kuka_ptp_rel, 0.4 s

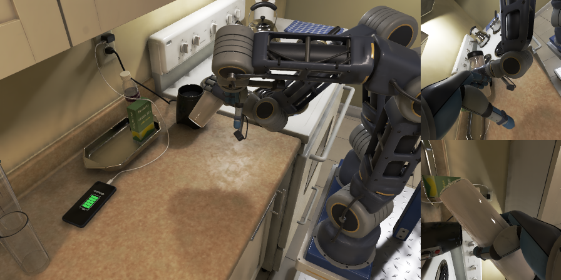R joints -34 9 9 123 71 -70 -81, 662 28 192, 63 -59 -50, 73 24 64, 47, tips 14 7 104, 17 68 105, 3 67 105, -10 71 102. L joints -25 -9 -47 96 31 88 -86, 517 190 271, 0 0 -100, -43 90 0, 81, tips 13 10 103, 18 -89 104, 3 -89 105, -11 -90 102. Torso joints 430. Camera 263 760 686, 39 -68 -63, -87 -49 -1

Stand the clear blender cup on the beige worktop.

R: PTP_REL {A1 -3.71, A2 3.93, A3 1.30, A4 1.10, A5 2.81, A6 -6.23, A7 -20.19}
R: GRIP(32.0)
